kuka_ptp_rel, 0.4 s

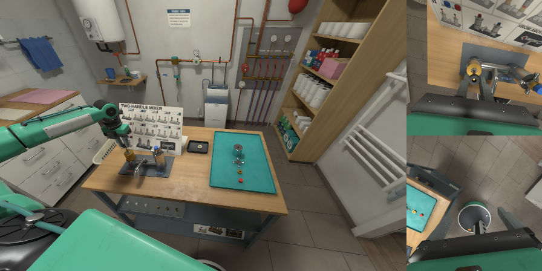R joints 100 83 -82 123 -79 104 -104, 420 -421 1142, 0 0 -100, -57 -82 0, 110. L joints 49 88 -54 100 88 -85 27, 468 595 989, 0 0 -100, 27 -96 0, 25. Torso joints 685. Base. Camera 133 30 1485, 71 26 -65, 35 -94 0

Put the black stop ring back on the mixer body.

L: PTP_REL {A1 -0.57, A2 -0.06, A3 -0.40, A4 -0.09, A5 -0.22, A6 0.96, A7 -0.01}
L: GRIP(18.8)
